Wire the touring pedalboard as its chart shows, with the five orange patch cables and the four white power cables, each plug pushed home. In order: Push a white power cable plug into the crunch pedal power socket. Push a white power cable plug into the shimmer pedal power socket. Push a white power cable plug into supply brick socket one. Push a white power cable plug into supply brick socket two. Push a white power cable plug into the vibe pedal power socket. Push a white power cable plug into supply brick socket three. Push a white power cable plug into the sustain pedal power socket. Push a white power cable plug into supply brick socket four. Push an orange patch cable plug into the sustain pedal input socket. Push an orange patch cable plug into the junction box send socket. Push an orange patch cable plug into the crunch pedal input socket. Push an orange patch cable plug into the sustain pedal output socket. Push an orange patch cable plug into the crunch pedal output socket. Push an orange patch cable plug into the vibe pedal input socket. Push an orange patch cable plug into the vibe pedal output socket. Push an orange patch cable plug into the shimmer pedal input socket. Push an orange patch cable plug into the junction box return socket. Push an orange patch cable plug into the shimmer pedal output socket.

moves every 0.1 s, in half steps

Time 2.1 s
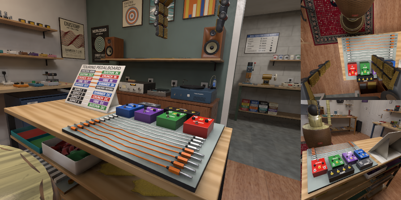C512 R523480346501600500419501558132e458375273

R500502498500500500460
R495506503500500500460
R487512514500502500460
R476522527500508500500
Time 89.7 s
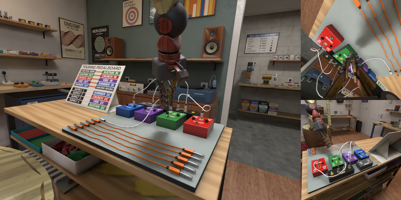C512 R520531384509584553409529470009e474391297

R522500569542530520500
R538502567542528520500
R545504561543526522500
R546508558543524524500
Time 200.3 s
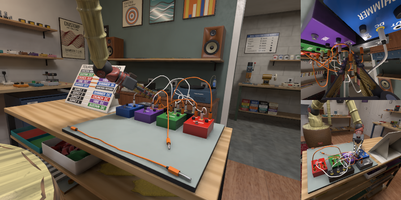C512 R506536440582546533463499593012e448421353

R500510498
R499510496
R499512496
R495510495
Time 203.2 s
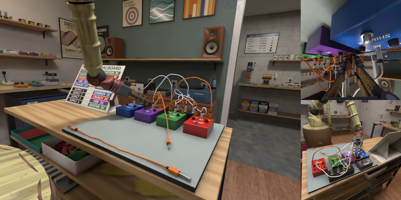C512 R500544437583545533464499593011e444427356

R497500497
R497498497
R497496497
hold
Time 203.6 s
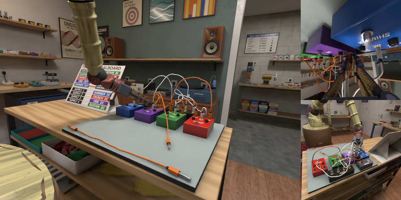C512 R500544437582546533463499593011e444425355

hold
R497496497500500500514
R497496497500500500507
hold
hold
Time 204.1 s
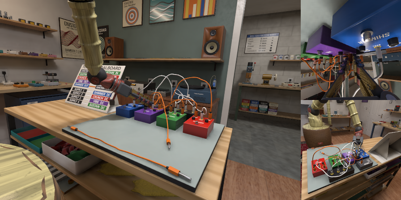C512 R500544437582546533463499593014e444425355

hold
hold
R495496495
R481488490
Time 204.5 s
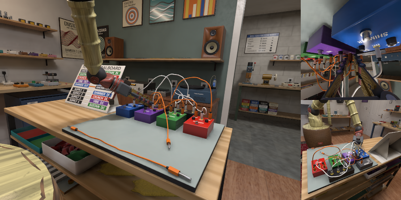C512 R500543437582546533463499593018e444425355

R463474483
R450466476
R450464465494498501506
R462470450483496504500
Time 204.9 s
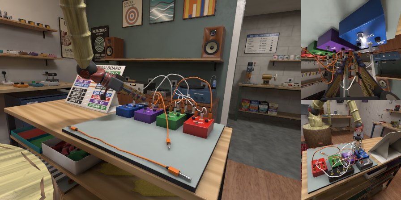C512 R490537433582547533463501593018e438418350

R484478444469494508500
R504490443457490511500
R519500446450486515500
R524504448451482517500
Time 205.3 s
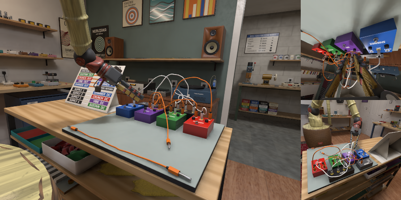C512 R488533422577559525456520588024e441407342

R526506448454480520500
R526506448454478522500
R528506447456474524500
R530508447459472527500
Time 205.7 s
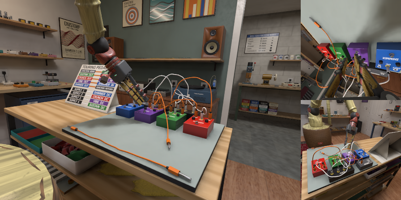C512 R494534411562577512436540566024e449400336

R530508447462470528500
R530508449466468529500
R530508447471466530500
R530506447473464532500
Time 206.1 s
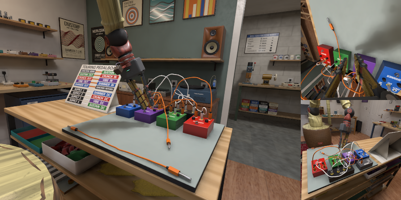C512 R501535400543590504416538538024e458395329

R528506447477462533500
R528506447482462534500
R529508443488460534500
R531508444492458535500
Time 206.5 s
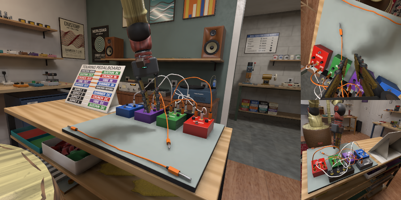C512 R506536391522597499403522511024e469393323

R530508447496462532500
R528508449500472525500
R522506457502482514500
R515504469500490506500
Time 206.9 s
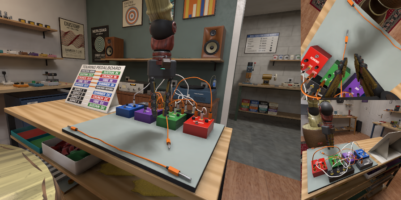C512 R513538380501600501401501485024e477392318

R508502482
hold
R503502495
hold
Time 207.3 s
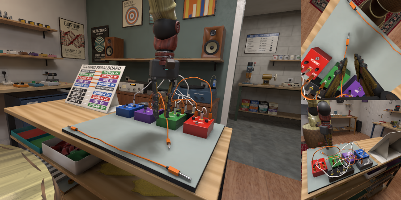C512 R514538378500600501401500484024e478392317

hold
hold
hold
R505508486500504500500
R510518475500510500500
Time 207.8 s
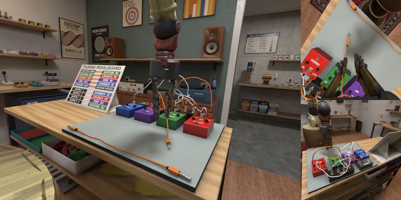C512 R514539377500600500401501485024e479392317

R517530463500518500500
R522538457500522500500
R522548457500524500500
R520552464500524500500
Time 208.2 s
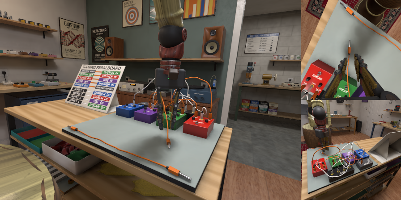C512 R518545370500600500400500497024e483394317

R511550479
R502546491502506500500
R499532496
R499520496500500498500
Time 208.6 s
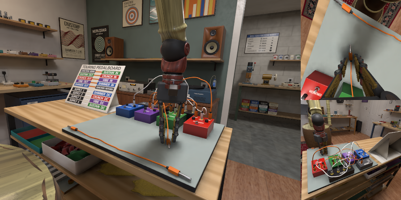C512 R520556366500600501400500507025e488398320

hold
R501510498500500500490
R501510496500500500476
hold
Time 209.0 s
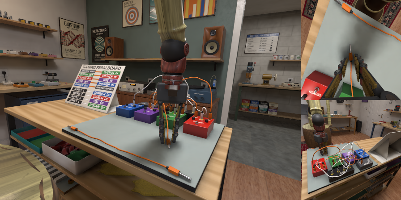C512 R519556366500600500400500507024e488399321

hold
hold
hold
hold
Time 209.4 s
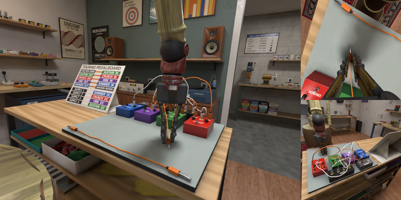C512 R519556366501600500400501507013e488399321

hold
hold
hold
R501488496
R501464496
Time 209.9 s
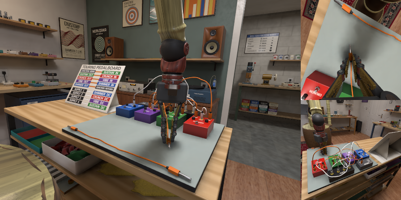C512 R520555366501600500400501507012e487398320

R501438498502498500500
R497424503504498501500
R484422535515496502500
R471430571527492501500
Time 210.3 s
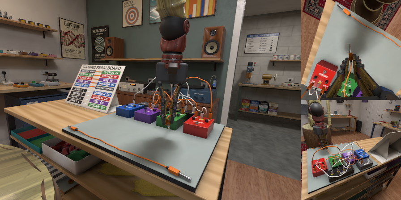C512 R518538371501600508400500505012e481390312

R460452601538490503500
R455470613544490503500
R459480606544490503500
R466482591542490504500
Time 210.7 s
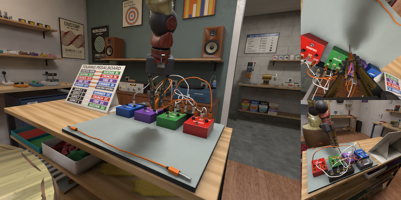C512 R508532394498593536400499497012e476388311

R469484582540490504500
R471488580538490503500
R471490580536492503500
R466492585540492504500
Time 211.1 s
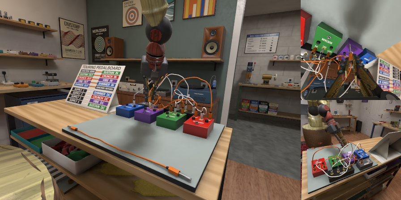C512 R503530410493583556400498491012e475392314

R461492597545490505500
R458494604549490504500
R464496600547490505500
R471500590542492504500
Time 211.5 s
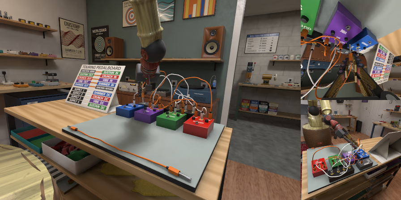C512 R494529434485558580402499483012e476403320

R477504578532494504500
R482510565521496503500
R486514551
R491518537504500501500
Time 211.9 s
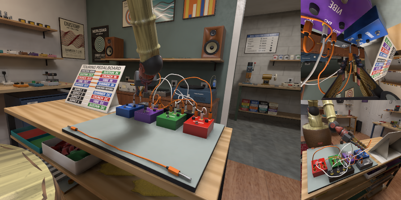C512 R490531448482547586402500480012e476414329

R495516522
R498512509
R499506504
Re495528489
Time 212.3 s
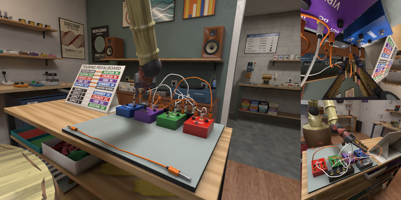C512 R490533451482547587402499480012e476417332

Re495526487
R500500498
hold
hold
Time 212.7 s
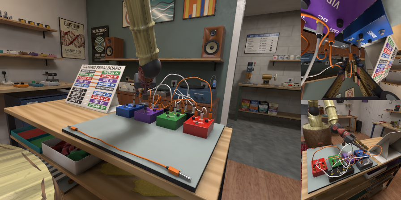C512 R490533451482547587402499480012e476418332

Re498520490
hold
hold
hold
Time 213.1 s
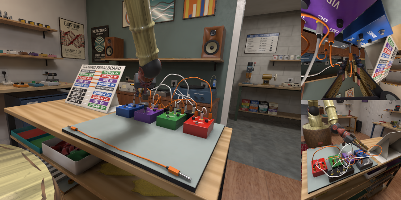C512 R490533451482547587402499480012e476419331

hold
hold
hold
hold
R500506498
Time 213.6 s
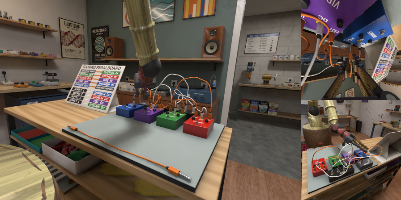C512 R490533451482547587402499480012e476419331

R500514498
R500518498
R500514498
R500512498
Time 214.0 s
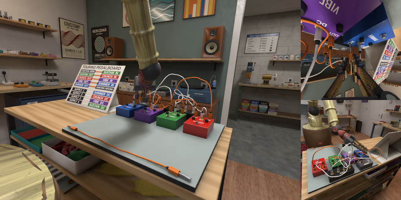C512 R490536451482547587402499480012e476421332

R499512496
R501510496
R500510494
R502508491
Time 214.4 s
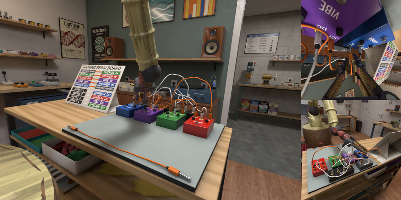C512 R490538451482547587402499480012e476422332

R502506485
R504504476
R507504469
R508506467
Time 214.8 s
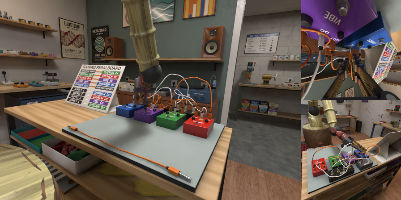C512 R490537448482545587402499480013e477421331

R507508471
R505506478
hold
R500504494
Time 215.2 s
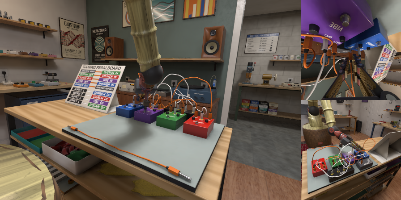C512 R491538445482546587402499480012e478421329

R500506498
hold
Re500512500
R500504498
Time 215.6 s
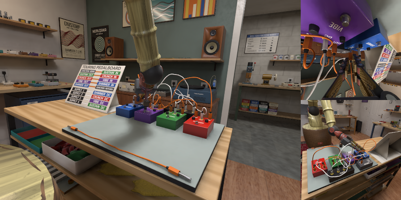C512 R491538445482547587402499480012e477421329

hold
hold
hold
R501514496
R501522496
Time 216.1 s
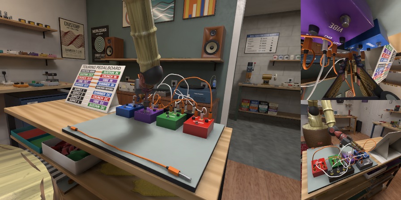C512 R491539445482547587402499480012e477421330

R501530496
R501532496
R500538494
R500540494
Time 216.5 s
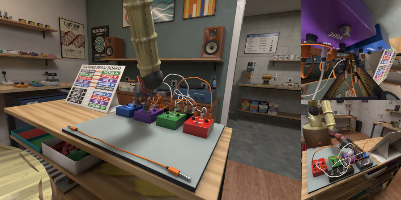C512 R491543445482545587402499480012e478425331

R500532494498500499500
R500524492
R500516492
R500508494
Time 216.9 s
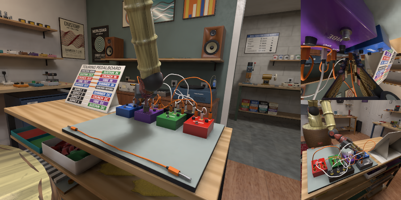C512 R491543445482545587402499480012e479426332

R500504492
R500500492
hold
hold
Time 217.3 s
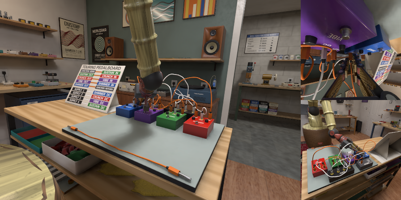C512 R491543445482546587402499480012e478425331

R500500492500500498514
R500500492500500498506
hold
hold
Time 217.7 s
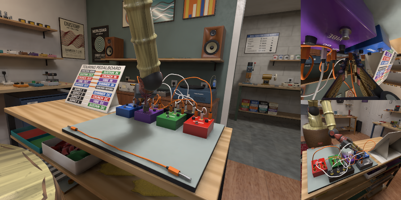C512 R491543445482546587402499480013e478425331

hold
hold
R502496491
R505488478
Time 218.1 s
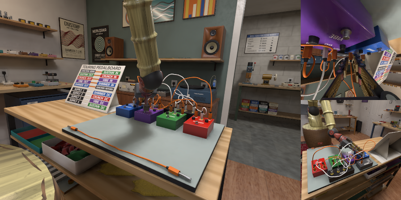C512 R491542444482546587402500480018e478424330

R508476461
R511466446
R515462430497498497500
R519464413494498491500
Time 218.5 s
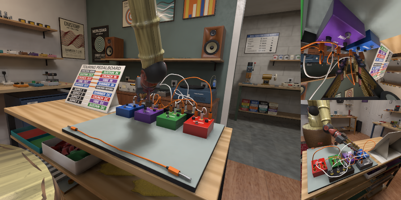C512 R493536433483547586402501480019e478416322

R521476398485496483500
R518492386474490472500
R519502382468486465500
R521506379463484462500
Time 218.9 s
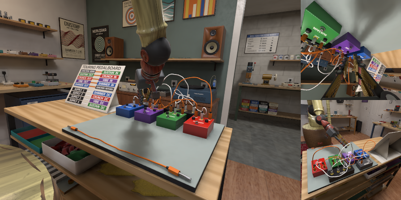C512 R498533407489566575406517471019e474403307

R522510379460482465500
R522510377459480467500
R522512379460478471500
R522512385461476475500
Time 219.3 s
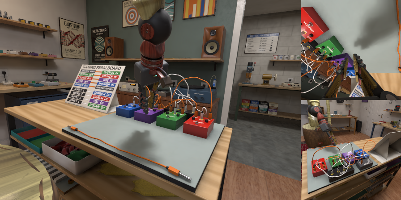C512 R502534382497585552417527451019e471391297

R518512392462476481500
R516510401465478484500
R515510405468480488500
R515512405466480490500
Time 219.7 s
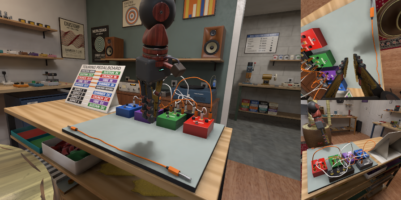C512 R505535364500594533428523435019e472382296

R515522399463476493500
R519530398464476495500
R519538406468478496500
R516540419473482499500
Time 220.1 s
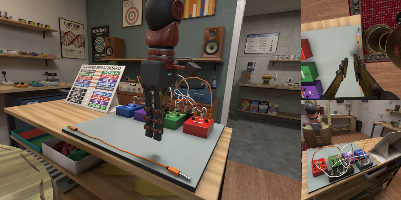C512 R509542342500600508442506419019e475382296

R510540435481488499500
R506534453
R504524468496498499500
R503516481
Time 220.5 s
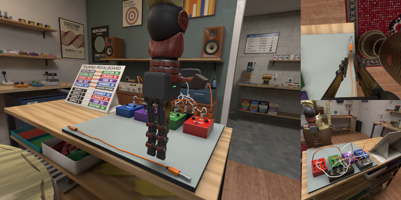C512 R510547333500600501445501416019e480384299

R502508491
R501504496
hold
hold
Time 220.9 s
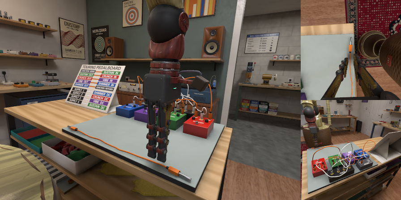C512 R510548333500600501446501416019e481385299

R514508488500508500500
R526516481500516500500
R528528480500518500500
R523536484500514500500
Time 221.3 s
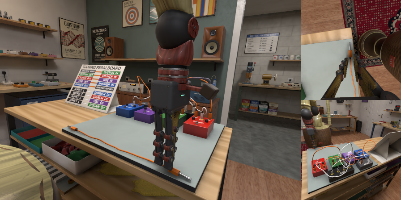C512 R514551330500600501438500421019e485387300

R512534491500508500500
R503524495
R498512499
hold
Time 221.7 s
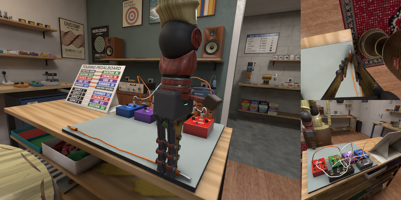C512 R516556329500600501435501424018e489390302

hold
R497508497500500500491
R497508497500500500491
R497508497500500500491
hold
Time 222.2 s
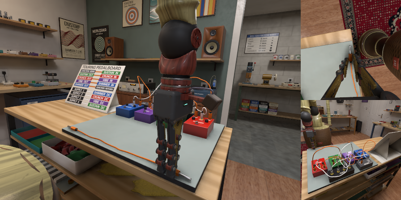C512 R516556329500600501436501424016e489390302

hold
R500506500500500500493
R500506500500500500493
R500506500500500500494
